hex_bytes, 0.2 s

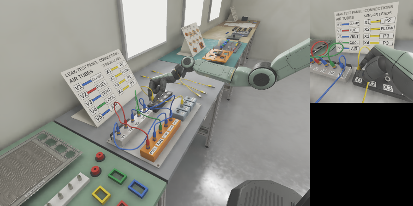R -17 483 790, -34 75 -57, -85 0 52, 0, tips 21 42 148, 22 67 150, 8 54 76, -13 52 68. Base. Camera 1410, -1 55 84, 100 2 0

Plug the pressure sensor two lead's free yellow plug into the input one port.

7DA7FC831800800800FFD800800800800800800800800800800800800800800800
